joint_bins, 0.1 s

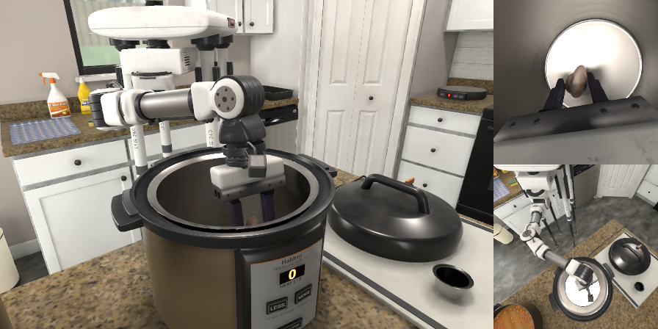R joints -3 99 -84 63 -89 89 34, 797 399 134, 15 13 -98, 54 -84 -3, 42. Torso joints 663. Camera 1226 447 436, -91 -13 -38, -14 99 -1

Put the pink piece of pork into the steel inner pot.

128 125 126 128 126 125 128 92 128
